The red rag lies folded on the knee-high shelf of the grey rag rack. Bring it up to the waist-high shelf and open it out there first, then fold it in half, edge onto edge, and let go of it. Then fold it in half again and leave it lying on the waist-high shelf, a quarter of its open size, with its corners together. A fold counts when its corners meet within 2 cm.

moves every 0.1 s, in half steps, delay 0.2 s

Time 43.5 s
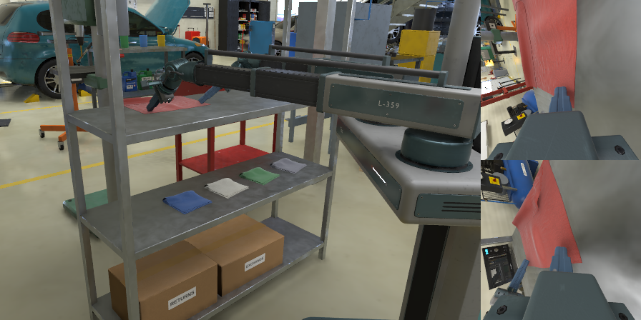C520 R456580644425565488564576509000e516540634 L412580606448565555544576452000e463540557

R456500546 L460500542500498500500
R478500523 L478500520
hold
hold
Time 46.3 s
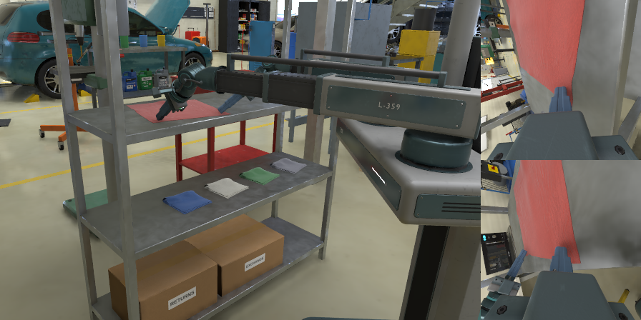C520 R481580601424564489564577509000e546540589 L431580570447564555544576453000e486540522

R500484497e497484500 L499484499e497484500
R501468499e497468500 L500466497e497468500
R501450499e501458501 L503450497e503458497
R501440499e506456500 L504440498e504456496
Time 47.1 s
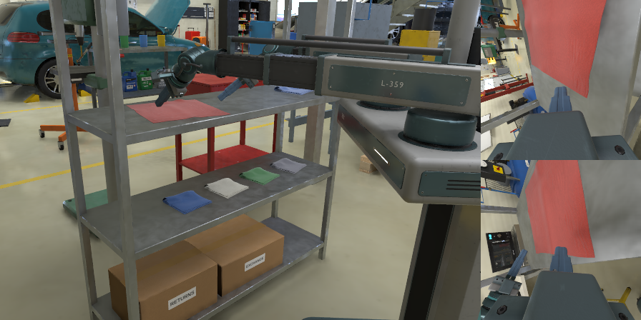C520 R481566601424564489563577509000e546526590 L431566570447564556544577454000e486526521

R501470499e494466500 L503470497e494466503
hold
L501496499
hold
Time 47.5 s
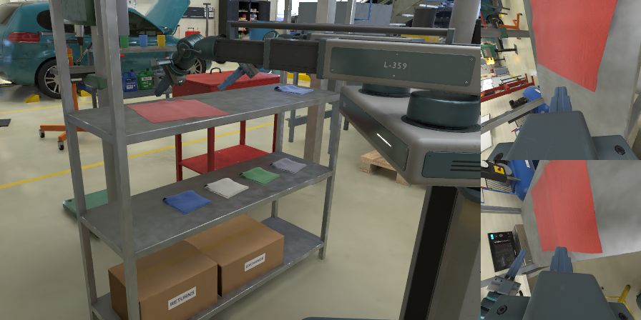C520 R481560601425565489564576509000e545519590 L431560570448565555545576453000e486519522

hold
hold
R490502507508500497500 L511502503504494490500
R475510520517502494519 L521510509509488476519
R455518532527502490500 L530520518515478461500
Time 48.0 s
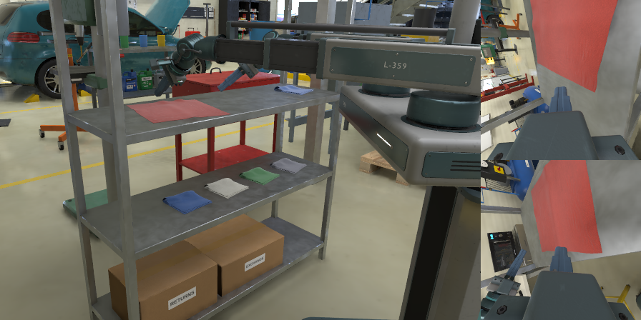C520 R481561601425565489565576510000e544520590 L431561571448565555546576453000e486520522

R440522542535500484531 L537524522519468452531
R432526548538498481500 L542526523517462447500
R429524548535498478540 L543526522514462447526
R430520547532498478532 L541524520510462452500
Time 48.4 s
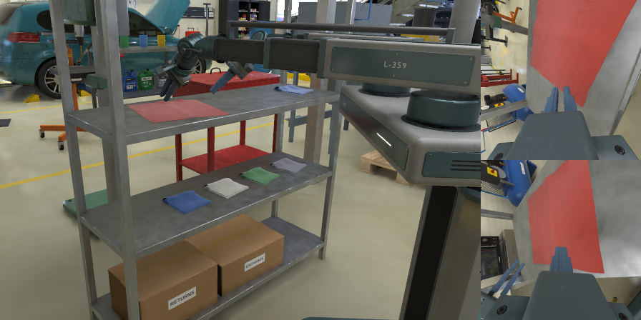C520 R470565609432573504572565525003e529519590 L438565575459573554574562473023e485519527

R429518545531496477527 L539522518508460457510
R427518544526496475500 L536520518503458462500
R426518543522494471509 L534518516502458463509
R427518541518494467500 L531516513499458466500
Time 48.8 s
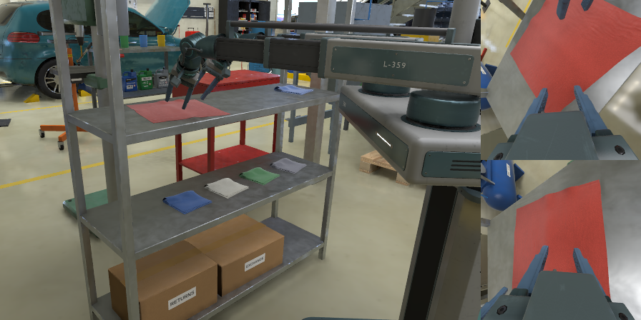C520 R454571620445581521580544540052e506520593 L446571580470582549594533502052e486520535

R426518540513494466508 L531514513498458468508
R424518538509492464500 L530514512497458472500
R427518535506492465503 L526514508495460476503
R444512527502494472500 L521508507495468485500
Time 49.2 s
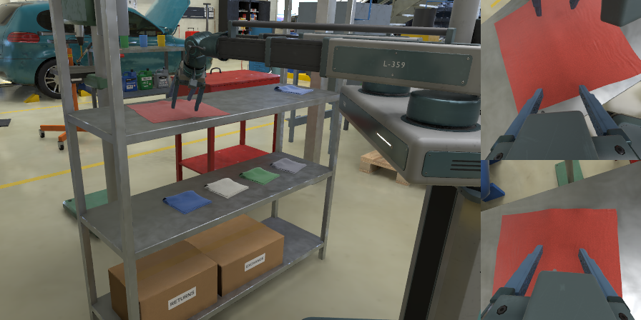C520 R437576630466589529586518548069e477519600 L453575583478589540594509533069e487519543

R462504516500496480500 L513504504496478490500
R485498507501498490500
hold
R503496497500500500500 L503496497
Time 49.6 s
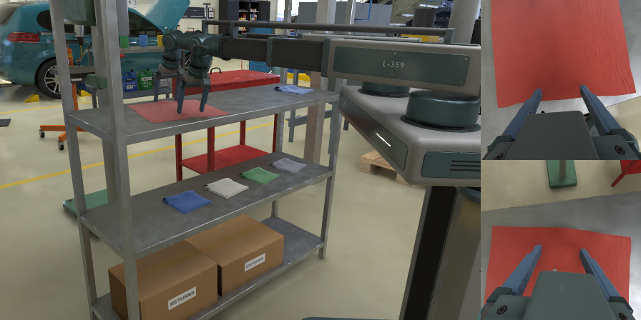C520 R426579636482594529586500552072e459519605 L456578585480593532586500552072e489519548

L503496497500500500500
hold
R500500503494500497500 L503502500493498496500
R500504508487500493500 L504510504484498490500
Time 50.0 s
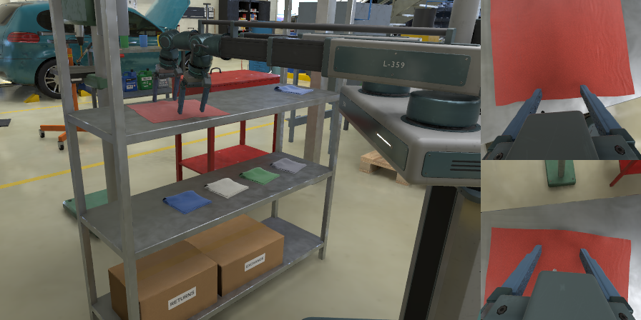C520 R426579636483594529586500552072e459519605 L457578585481593532585500552072e489519548

R500510511480500489500 L503514506476500485500
R500510508474502484500 L503514503471500481500
R500508503473502482500 L503510500470498479500
R501502499474500484500 L501504499471498484500
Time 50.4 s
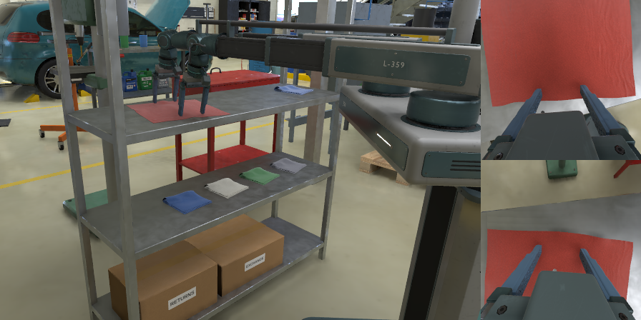C520 R426581638489598518586500552072e453519615 L457581586488598518585500552072e482519558

R503498497481500488500 L501500499480500489500
R503498497487500493500 L500498497490500493500
R503498497494500497500 L500498497496500499500
hold
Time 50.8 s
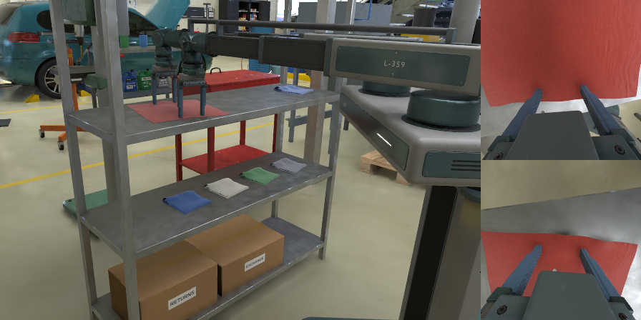C520 R425582638499600502586500551072e447519624 L457582586500600501585499553072e476519568

hold
R500498497500500500490 L501498496500500500490
R497498497500500500490 L501498493500500500490
R494498497500500500490 L500498492500500503490
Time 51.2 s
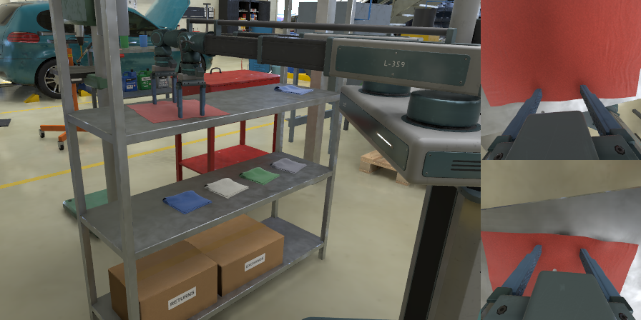C520 R425582638500600500586500551072e446519624 L457582586501600500585499553072e475519568

R493498499 L498498493
R493498499501500501490 L498498493501500501490
R494498500501500501490 L497498492500502500490
R494498500501500501490 L498498490499502501490
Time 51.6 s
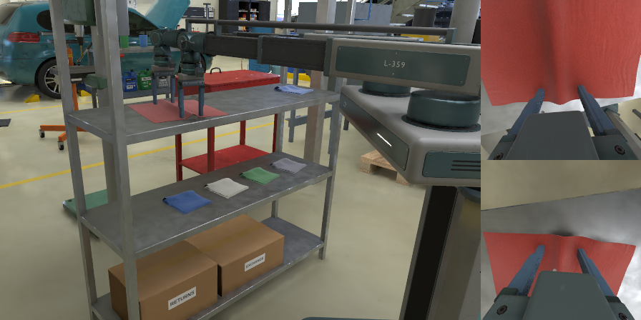C520 R425582638500600499586500551056e445519624 L457582585500600500585500553062e475519567

R494498500501500501490 L498498490499500501490
R494498500501500501490
R496498502501500501490 L501498493500500500490
R497498500501500501490 L503498494500500500490
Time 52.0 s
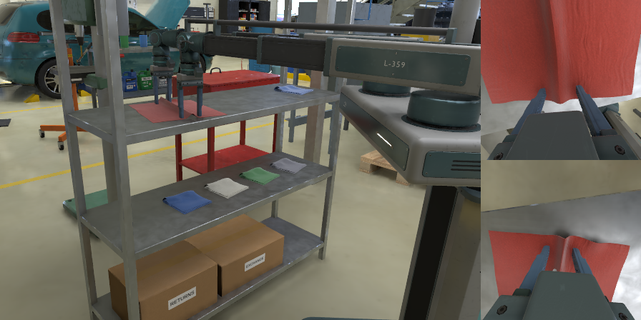C520 R424582638500600499586500551036e444519624 L456582584500600500585500553052e475519566

L501498496499502501490
R499498501501500501497 L501498496499502501490
L501498496500500500490
L501498496500500500490
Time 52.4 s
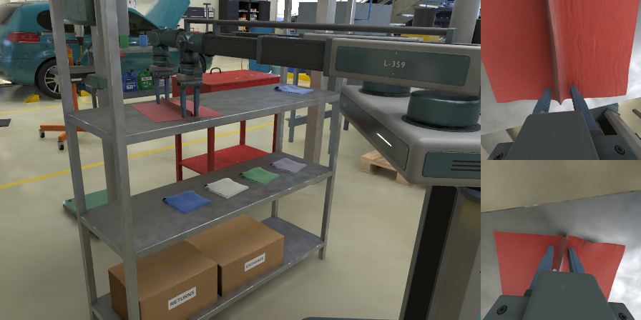C520 R423582638500600499586500551023e444519624 L456582584500600500585500553032e475519566

hold
R499498501503500503490 L503498494502500504490
R499496501507500515490 L503496494506500517490
R499494499512500528493 L501494496510502527494
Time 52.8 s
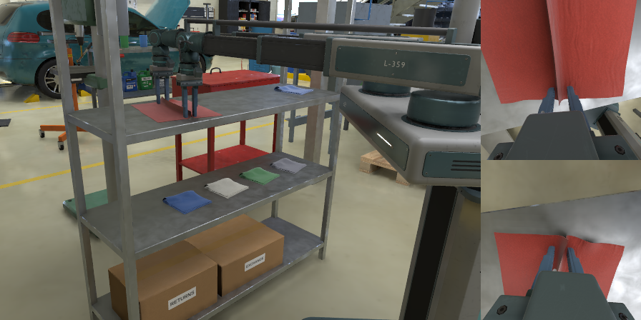C520 R423582638500600499586500551016e444519624 L456582584500600500585500553016e475519566

R500492500512500528494 L503492497510502527494
R500488500509500522495 L501490496509500522494
R500484500509500522500 L501486496509500522500
R501480499510500524500 L503482497508500524500
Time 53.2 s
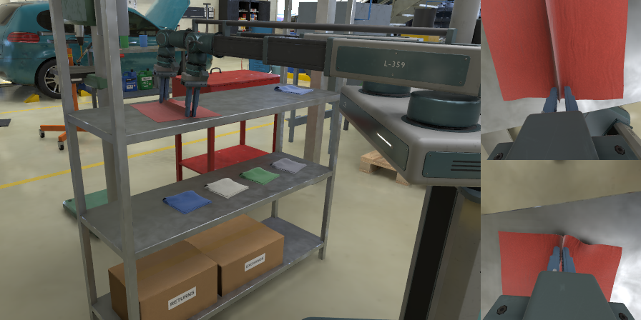C520 R423582638485599506585510551003e455519620 L456581584484599507584510553012e486519561

R503484497507500515500 L506484497506500517495
R503490497
hold
hold
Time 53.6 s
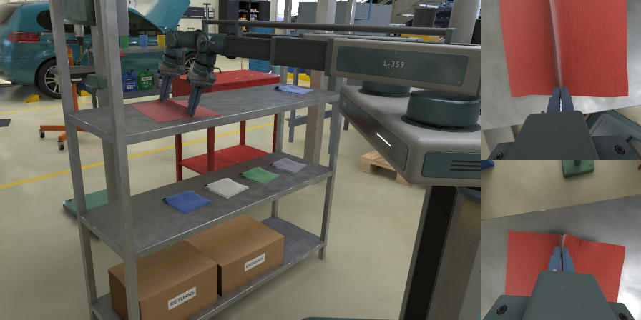C520 R423579638472595511583518552002e461519617 L456579583471595511582518554002e493519558

hold
hold
hold
R506494500487498505500 L500494497492500506500
R508492500475496509500 L500492494480498512500
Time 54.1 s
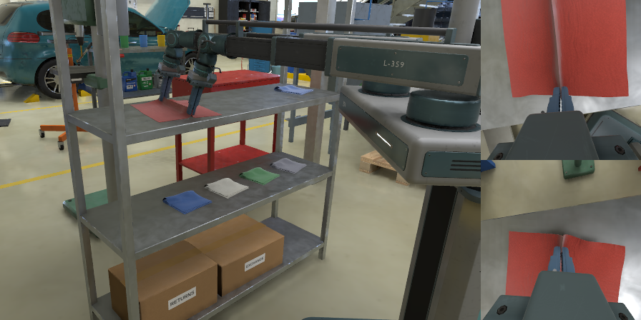C520 R423580638472595511583518552002e461519617 L456579584471595511582518554002e493519558

R510484501461496515500 L498482493469498520500
R507468496451496522500 L496468490461498529500
R503450491448496531500 L493454490458498535500
R496436490454498536500 L490438490458498538500
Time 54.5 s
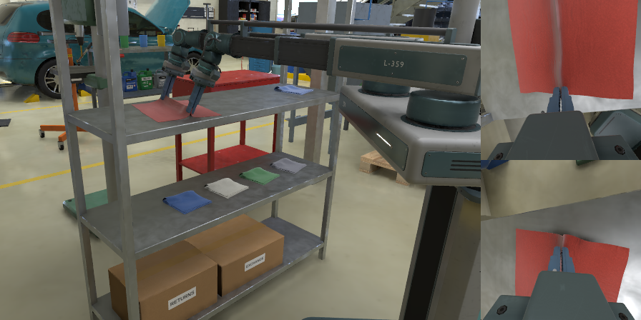C520 R424577638462591485579541546002e468519631 L455576582458590491577541548002e499519568

R486418486461502546500 L480420486460502545500
R478402482469508553500 L468402478461504552500
R468390475474512559500 L454390467467504554500
R460388470480512556500 L443390462471504550500
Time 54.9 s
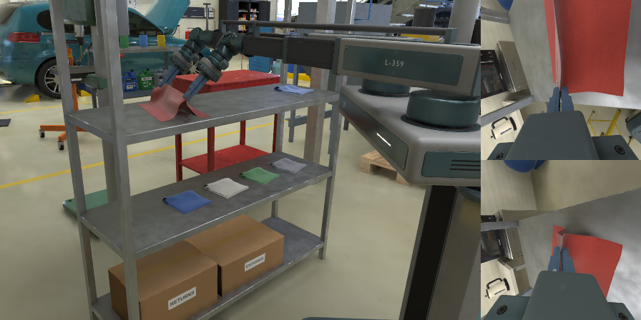C520 R421561636435566462560575529002e480519641 L450561580432566468558575530002e509519578

R447410460484508543500 L431410453478502540500
R431434451486502529500 L423436448485500527500
R407452435490500519500 L407454438489498520500
R390462427493498516500 L395462433493498516500
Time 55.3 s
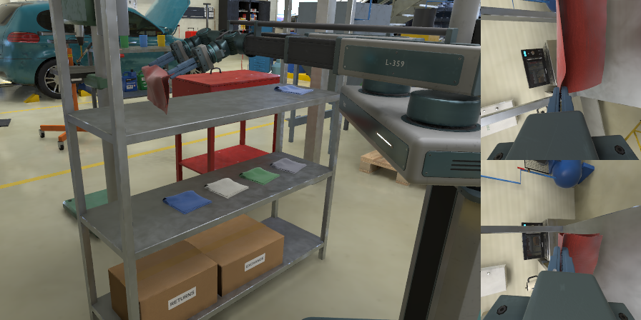C520 R410543628417538460534593515002e480519636 L436543570416538460534593516002e504519575

R397470431496498513500 L404470436495498511500
R417478445497498509500 L425478448496500507500
R457496470501500499500 L463498472501500499500
R494520492507500490500 L496520493507500490500
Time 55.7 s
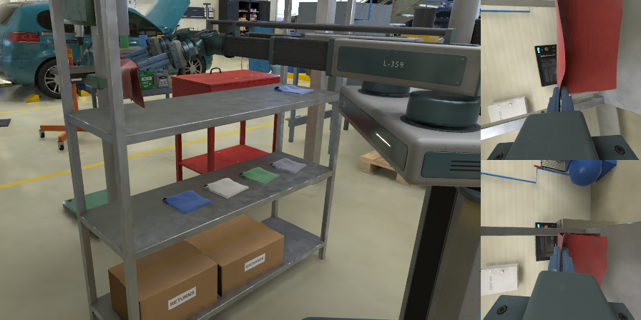C520 R388538615414529457526596513002e462519626 L415538558414529458526596512002e488519566

R521544507512500479500 L521546507512500479500
R536564515516500469500 L536566512516500469500
R554578524519500460500 L554580524519500460500
R573584534522500457500 L573586534522500457500
